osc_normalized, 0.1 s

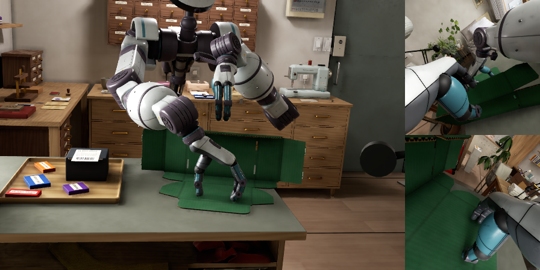R 985 -104 883, 1 1 -100, 40 91 2, 79, tips 19 7 153, 30 106 154, 6 106 154. L 790 -46 1069, 14 -3 -99, -97 21 -14, 48, tips 22 -24 153, 30 -92 155, 6 -92 154. Base. Camera 2173 -510 1361, -93 27 -24, 27 96 6

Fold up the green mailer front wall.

[0.000, 0.000, 0.000, 0.000, 0.000, 0.000, -0.31, 0.005, 0.006, -0.001, 0.000, 0.000, 0.000, 0.000, 0.000, 0.000, 0.000, 0.000, 0.000, 0.000, 0.000, 0.000, 0.21, 0.000, 0.000, 0.000, 0.000, 0.000, 0.000, 0.000, 0.000, 0.000, 0.000, 0.000, 0.000]
